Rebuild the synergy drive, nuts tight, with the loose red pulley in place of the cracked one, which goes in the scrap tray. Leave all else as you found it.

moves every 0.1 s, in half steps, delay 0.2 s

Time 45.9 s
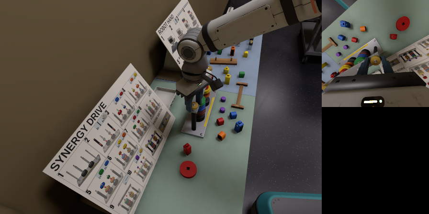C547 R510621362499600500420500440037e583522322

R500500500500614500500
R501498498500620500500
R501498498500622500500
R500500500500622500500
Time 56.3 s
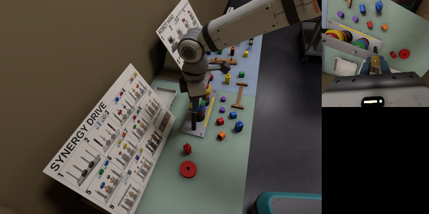C547 R510621361499600500525501403027e584522321

R500498500500378500500
R500498500500376500500
R500498500500376500500
R500498500500378500500
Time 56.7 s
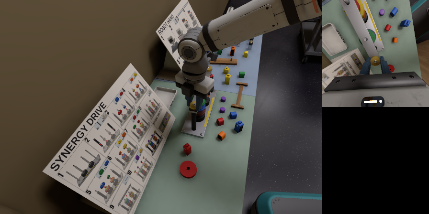C547 R510621362499600500588501453027e584522321

R500498500500380500500
R500498500500378500500
R500498500500378500500
R500498500500378500500
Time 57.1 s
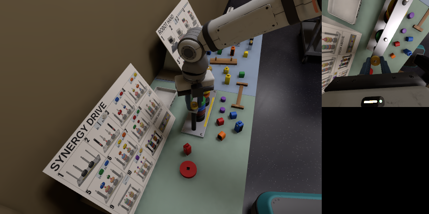C547 R510621362499600500594501534027e584522321

R500498500500378500500
R500498500500378500500
R500498500500380500500
R502498501500380500500
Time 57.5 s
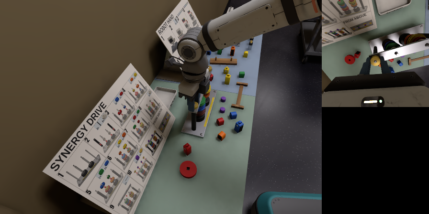C547 R510620361499600500538500593027e584522321

R502498501500378500500
R502498501500378500500
R502498501500378500500
R502498501500378500500
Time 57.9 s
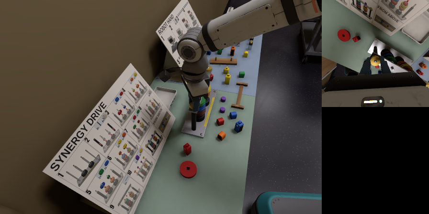C547 R510620361499600500457500590027e584522321

R502498501500378500500
R501498503500380500500
R501498503500380500500
R501498503500378500500
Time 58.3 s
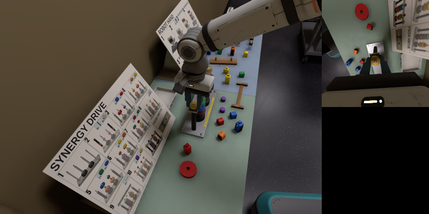C547 R510620361499600500404499528027e584522321

R501498503500382500500
R499498502500398500500
R499498502500422500500
R499498502500454500500
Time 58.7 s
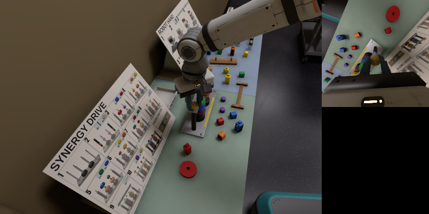C547 R510620361499600500412500452027e584522321

hold
hold
hold
R499498502500500500510
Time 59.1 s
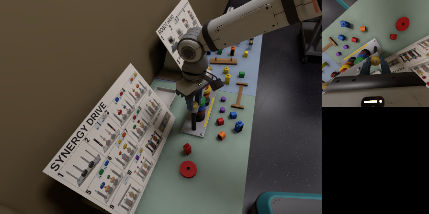C547 R510620361499600500424500435027e584522321

hold
hold
hold
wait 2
R501500498500516500500
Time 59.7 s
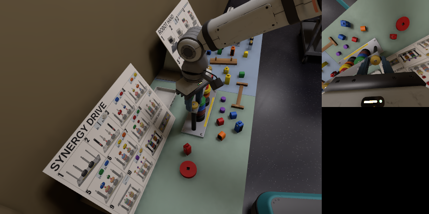C547 R510620362499600500424500435037e584522321

R501500498500540500500
R500500500500572500500
R502500501500598500500
R502500501500614500500
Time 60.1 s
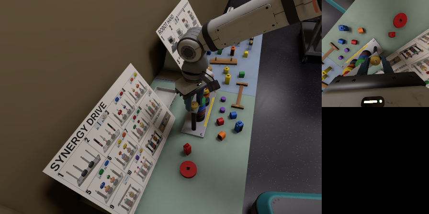C547 R510620362499600500410499456037e584522321

R500500500500620500500
R500498500500622500500
R500500500500622500500
R500498500500620500500
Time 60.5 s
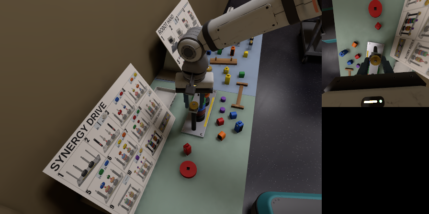C547 R510620362499600500406499535037e584522321

R500500500500620500500
R500500500500622500500
R500500500500622500500
R500498500500620500500
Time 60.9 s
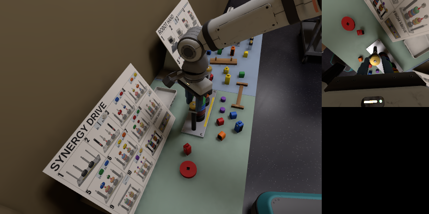C547 R510620362499600500463499593037e584522321

R500500500500620500500
R500500500500622500500
R500500500500622500500
R500498500500622500500
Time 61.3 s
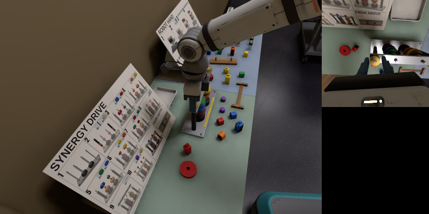C547 R510620362499600500544500590037e584522321

R500500500500620500500
R500500500500620500500
R500500500499622502500
R500498500499622502500
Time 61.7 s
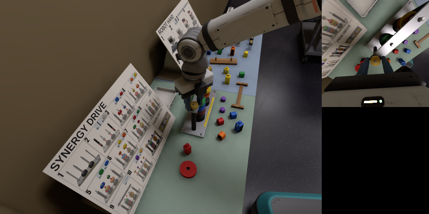C547 R510620362499600500596501528037e584522321

R503498499500622500500
R503500499500620500500
R500500500500620500500
R500500500500622500500
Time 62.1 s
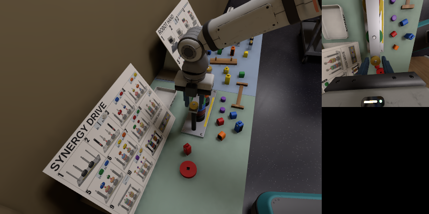C547 R510620362499600500585501447037e584522321

R500500500500622500500
R500500500500610500500
R500498500500592500500
R500498500500562500463
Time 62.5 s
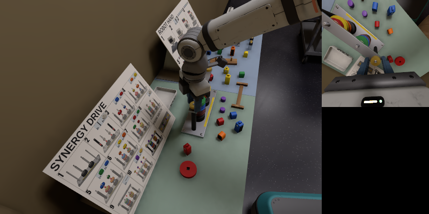C547 R510620362499600500520500402037e584522321

R500500500500530500500
hold
hold
hold
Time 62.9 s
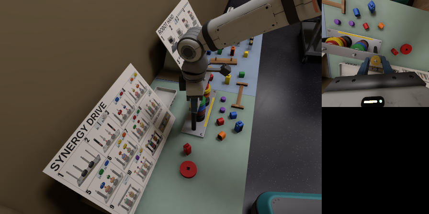C547 R510620361499600500492500400028e584522321

hold
R500500500502486501500
R500500500502460501500
R500500500500428500500
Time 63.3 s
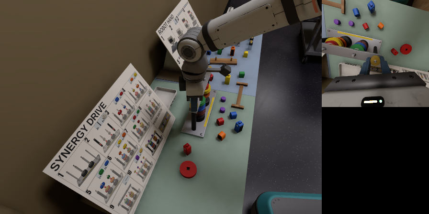C547 R510620361499600500495500400027e584522321

R500500500500402500500
R499500502500386500500
R499500502500380500500
R499500502500378500500
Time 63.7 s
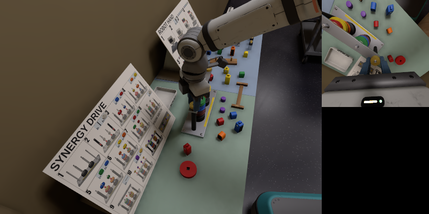C547 R510620361499600500553501415027e584522321

R499500502500378500500
R499500502500380500500
R499498502500380500500
R499498502500378500500
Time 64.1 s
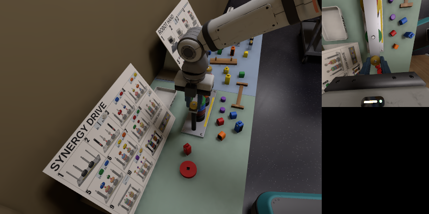C547 R510620361499600500598501482027e584522321

R499498502500378500500
R499498502500378500500
R499498502500378500500
R499498502500378500500
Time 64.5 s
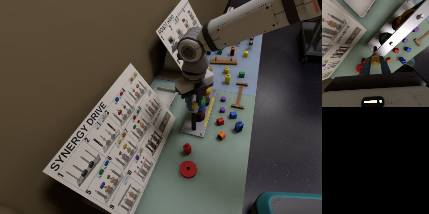C547 R510620361499600500579501561027e584522321

R500498500500380500500
R500498500500380500500
R500498500500378500500
R500498500500378500500
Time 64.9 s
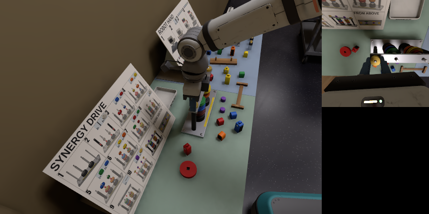C547 R510620361499600500508500600027e584522321

R500498500500378500500
R500498500500380500500
R500498500500380500500
R500498500500378500500
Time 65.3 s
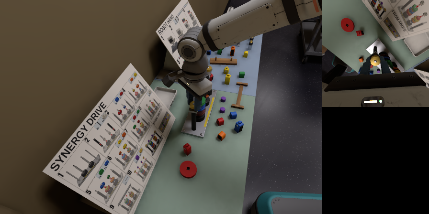C547 R510620361499600500431499572027e584522321

R500498500500378500500
R500498500500378500500
R500498500500378500500
R500498500500390500500
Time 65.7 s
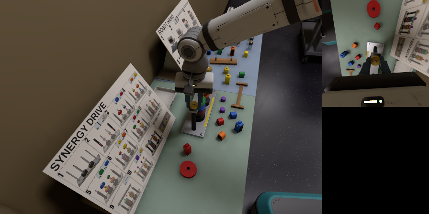C547 R510620361499600500400499497027e584522321

R500498500500408500500
R500498500500438500500
R500498500500470500500
hold
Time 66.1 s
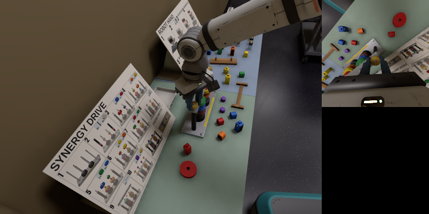C547 R510620361499600500421499438027e584522321

hold
R500500500500500500510
hold
hold
hold
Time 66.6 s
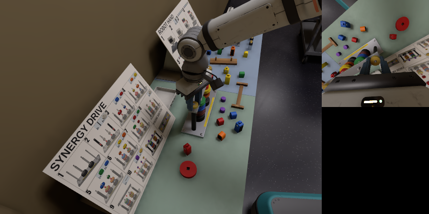C547 R510620361499600500424499435028e584522321

R502498501500504500500
R502498501500526500500
R502500501500554500500
R500500500500586500500
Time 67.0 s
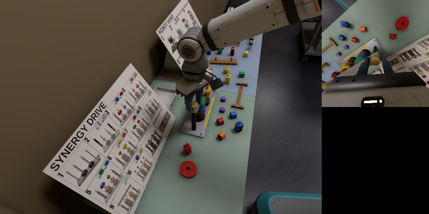C547 R510620362499600500420499440037e584522321

R500500500500608500500
R500500500500618500500
R500500500500620500500
R500500500500622500500
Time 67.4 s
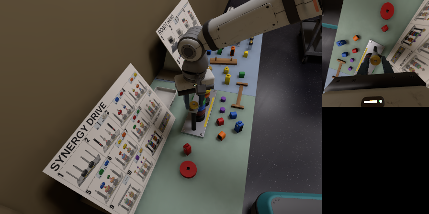C547 R510620362499600500400499504037e584522321

R500498500500622500500
R500498500500622500500
R500500500500620500500
R500500500500620500500
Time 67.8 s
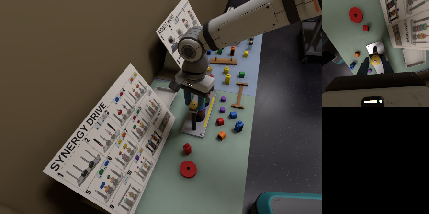C547 R510620362499600500436499577037e584522321

R500500500500622500500
R500498500500622500500
R500500500500622500500
R500500500500620500500
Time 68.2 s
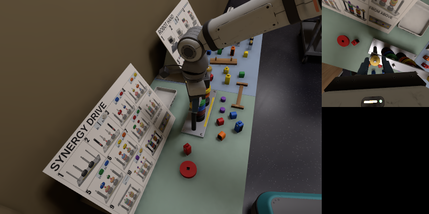C547 R510620362499600501514500599037e584522321

R500500500499620502500
R501498498499622502500
R503500499500622500500
R500500500500622500500
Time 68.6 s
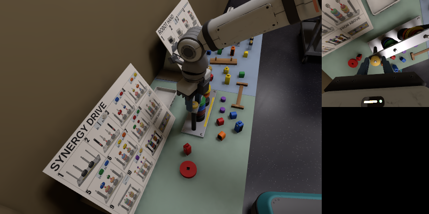C547 R510620362499600501583501556037e584522321

R500500500500620500500
R500498500499620502500
R502500501500622500500
R500500500500622500500
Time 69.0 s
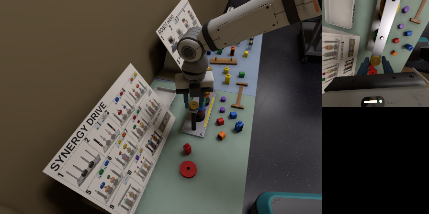C547 R510620362499600501597501477037e584522321

R500500500500622500500
R500498500499620502500
R500498500500618500500
R500500500500602500500
